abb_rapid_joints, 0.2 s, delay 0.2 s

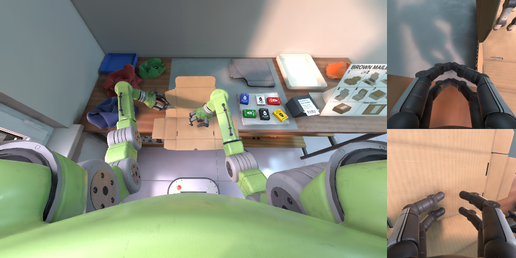R joints -11 -11 51 61 65 -120 -36, 483 -12 24, -1 42 -91, -3 91 42, 27, tips 18 -20 145, 18 23 147, -18 22 146, -18 -21 146. L joints 17 18 34 36 84 -113 25, 605 170 36, 15 -72 -68, -99 -13 -9, 0, tips 19 5 145, 18 -4 146, -18 -5 145, -18 4 146. Torso joints 707. Base. Head 0 64. Camera 94 0 733, 44 0 -90, 0 -100 0
T_ROB_R: MoveAbsJ [-11.3,-10.6,51.3,61.4,65.3,-119.8,-35.8], vmax, fine, tool0;
T_ROB_R: g_MoveTo 27.2;
T_ROB_R: Set_thumb [18.5,-20.2,145.4];
T_ROB_R: Set_index [18.4,23.0,146.5];
T_ROB_R: Set_middle [-18.4,22.4,146.2];
T_ROB_R: Set_ring [-18.4,-21.3,146.0];
T_ROB_L: MoveAbsJ [17.4,17.9,33.5,36.2,83.7,-112.7,24.7], vmax, fine, tool0;
T_ROB_L: g_MoveTo 0.0;
T_ROB_L: Set_thumb [18.9,4.7,145.3];
T_ROB_L: Set_index [18.4,-4.1,145.9];
T_ROB_L: Set_middle [-18.4,-4.9,145.5];
T_ROB_L: Set_ring [-18.4,4.0,146.0];
Set_torso [707.4];
Set_base [0.0,0.0,0.0];
Set_head [0.1,64.0];

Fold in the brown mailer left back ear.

T_ROB_R: MoveAbsJ [-11.2,-10.5,50.7,61.3,65.1,-119.0,-36.4], vmax, fine, tool0;
T_ROB_R: g_MoveTo 33.0;
T_ROB_R: Set_thumb [18.5,-26.6,147.6];
T_ROB_R: Set_index [18.4,22.3,146.6];
T_ROB_R: Set_middle [-18.4,22.6,146.1];
T_ROB_R: Set_ring [-18.4,-24.2,147.0];
T_ROB_L: MoveAbsJ [17.3,15.5,35.3,37.6,84.2,-113.7,25.7], vmax, fine, tool0;
T_ROB_L: Set_thumb [18.7,-27.6,121.6];
T_ROB_L: Set_index [18.4,40.7,106.8];
T_ROB_L: Set_middle [-18.4,39.6,107.6];
T_ROB_L: Set_ring [-18.4,-40.7,106.7];
